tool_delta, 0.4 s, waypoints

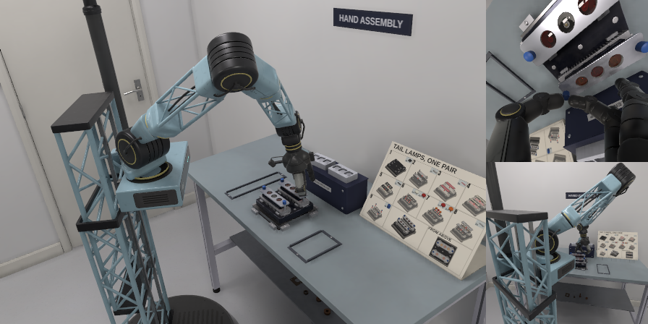R 146 829 1334, 16 99 -3, 17 0 99, 6, tips 0 -17 159, 30 95 176, 0 12 161, -30 95 176. Base. Camera 936, -5 46 89, 99 10 0

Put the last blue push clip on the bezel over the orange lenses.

R501500505500500500494t500504498i500500500m500492496r500500500 B500500500
